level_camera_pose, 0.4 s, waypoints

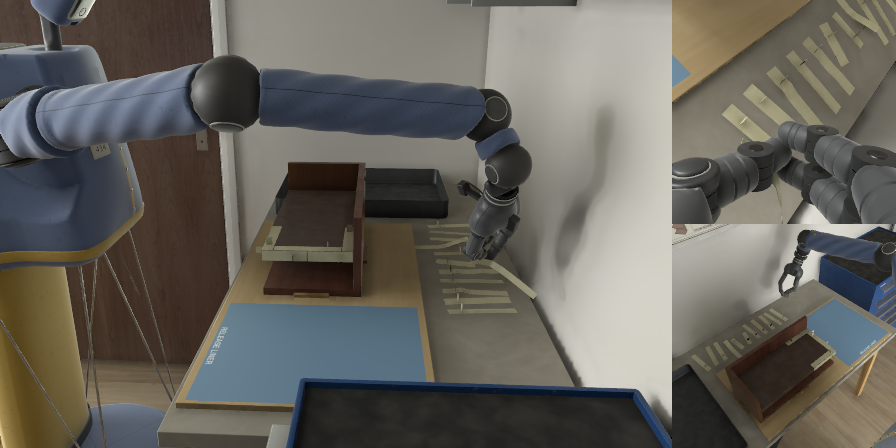R 299 487 1176, 3 82 57, 74 -40 54, 0, tips 0 -6 176, 15 4 177, -15 5 178. Base. Camera 649, 0 34 94, 100 0 0
R575622544503582557574460554000t500500500i500500500m500500500 B500500500

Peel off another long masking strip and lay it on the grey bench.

R577636543504582557575460552000t500506497i500494498m500494498
